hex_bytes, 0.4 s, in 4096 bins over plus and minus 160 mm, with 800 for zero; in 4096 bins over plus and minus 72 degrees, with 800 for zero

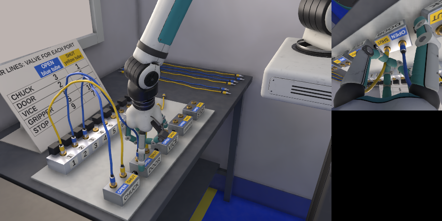R -65 499 730, -3 97 24, -93 -11 34, 0, tips 0 -9 133, 90 -29 145, 5 3 130, -5 8 131, -89 -29 146. Base. Camera 1442, 0 47 88, 100 1 0

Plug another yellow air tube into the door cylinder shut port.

8137E784C800800800FFF800800800800800800800800800800800800800800800800800800
